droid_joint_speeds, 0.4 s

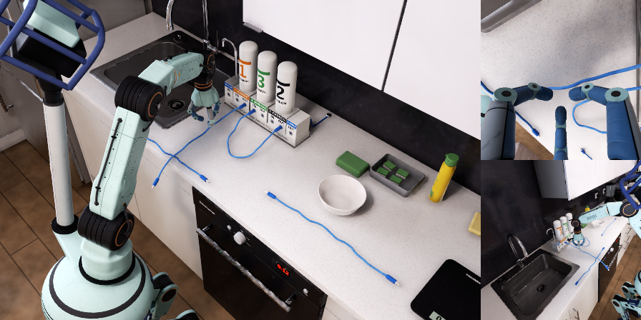R joints -30 18 82 -9 70 78, 455 239 983, 3 -4 -100, 71 -70 5, 27, tips 0 -22 133, 19 11 133, -19 11 133. Torso joints 160. Base. Camera -201 -886 2080, 41 58 -71, 81 -58 0

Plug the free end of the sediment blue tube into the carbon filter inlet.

[-0.01, -0.07, 0.15, 0.04, -0.08, 0.65, 0.81, 0.000, 0.000, 0.000, 0.000, 0.000, 0.000, 0.000, 0.000, 0.000, 0.000, 0.000, 0.000, 0.000]
